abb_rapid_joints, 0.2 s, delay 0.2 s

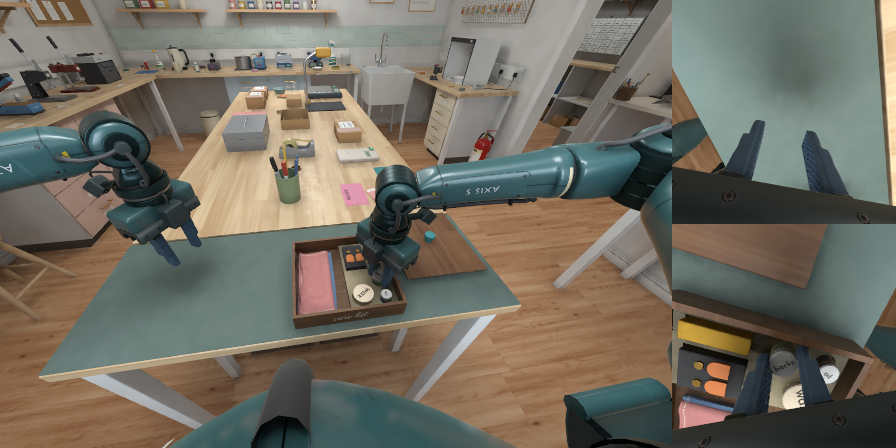R joints 100 42 -108 117 -88 77 -46, 394 -150 36, 0 0 -100, -87 -49 0, 26. L joints 105 50 -101 104 -81 88 -67, 455 224 111, -1 0 -100, 86 -50 -1, 40. Torso joints 381. Base. Camera 113 -13 437, 75 -12 -66, -16 -99 0
T_ROB_R: MoveAbsJ [99.8,42.2,-107.6,116.6,-88.4,77.1,-46.3], vmax, fine, tool0;
T_ROB_R: g_MoveTo 26.3;
T_ROB_L: MoveAbsJ [104.5,49.5,-100.8,103.7,-80.5,88.3,-67.1], vmax, fine, tool0;
T_ROB_L: g_MoveTo 40.0;
Set_torso [380.9];
Set_base [0.0,0.0,0.0];

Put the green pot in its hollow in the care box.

T_ROB_R: MoveAbsJ [99.3,42.1,-107.9,116.5,-89.0,76.7,-46.2], vmax, fine, tool0;
T_ROB_R: g_MoveTo 0.0;
Set_base [-0.1,0.0,0.0];
